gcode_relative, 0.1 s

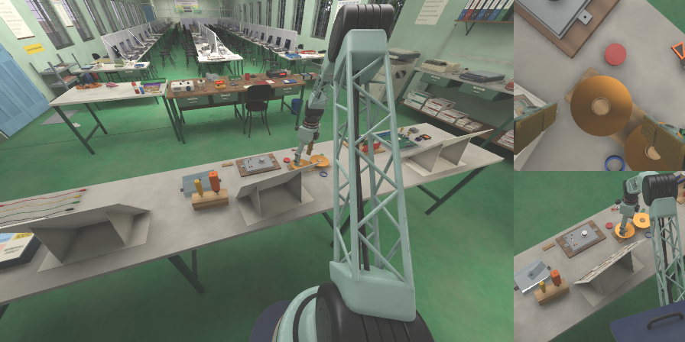R 823 -366 97, -2 1 -100, 53 -85 -2, 148. Camera 60 186 810, 70 -22 -68, -29 -96 0

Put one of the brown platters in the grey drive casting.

G91 G1 X1.9 Y0.6 Z-4.5 A0.0 B-0.2 C0.5 S147.9
